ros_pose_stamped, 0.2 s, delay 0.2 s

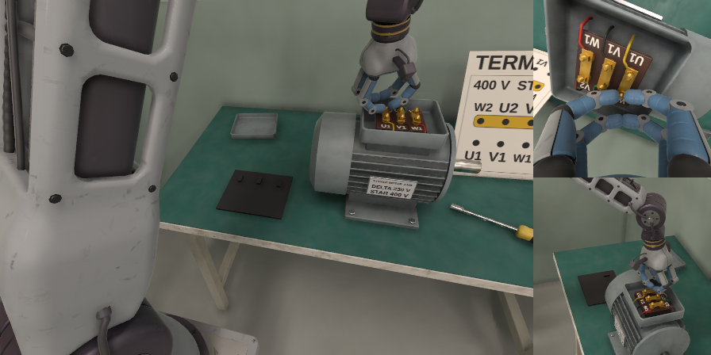R 851 -293 227, 16 -12 -98, -36 92 -17, 5, tips 19 -10 130, 18 10 131, -18 6 129, -18 -6 129. Base. Camera 275 -215 535, 70 23 -68, 25 -96 -7
pose: {position: {x: 0.8506, y: -0.2931, z: 0.2268}, orientation: {x: -0.188, y: 0.977, z: -0.075, w: 0.069}}
gripper: {position: 0.0047}
thumb: {thumb_x: 0.0188, thumb_y: -0.0103, thumb_z: 0.1304}
index: {index_x: 0.0184, index_y: 0.0104, index_z: 0.1306}
middle: {middle_x: -0.0184, middle_y: 0.0063, middle_z: 0.1292}
ring: {ring_x: -0.0184, ring_y: -0.0063, ring_z: 0.1294}
base: {forward: 0.0000, left: 0.0000, turn_left: 0.000}

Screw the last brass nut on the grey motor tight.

pose: {position: {x: 0.8523, y: -0.3000, z: 0.2257}, orientation: {x: -0.035, y: 0.994, z: -0.091, w: 0.055}}
gripper: {position: 0.0000}
thumb: {thumb_x: 0.0188, thumb_y: -0.0074, thumb_z: 0.1288}
index: {index_x: 0.0184, index_y: 0.0034, index_z: 0.1275}
middle: {middle_x: -0.0184, middle_y: 0.0034, middle_z: 0.1275}
ring: {ring_x: -0.0184, ring_y: -0.0032, ring_z: 0.1278}
base: {forward: 0.0001, left: 0.0000, turn_left: 0.000}
